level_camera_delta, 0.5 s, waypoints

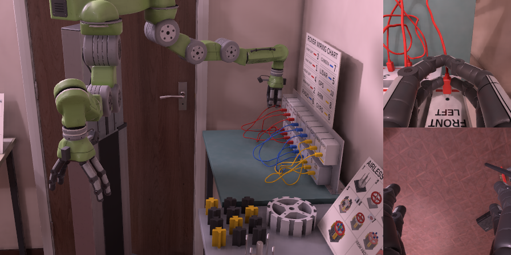R -290 621 1134, 0 100 0, 92 0 -38, 126, tips 18 -74 147, 18 74 147, -18 74 147, -18 -74 147. L 403 761 2254, -6 100 -1, -6 1 100, 0, tips 18 0 146, 18 -6 147, -18 -11 146, -18 12 145. Base. Camera 918, 0 37 93, 100 -1 0

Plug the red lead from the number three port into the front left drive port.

R500500500500499500500t500500500i500500500m500500500r500500500 L505499500500499499500t500471479i500542467m500540472r500461474 B500500500
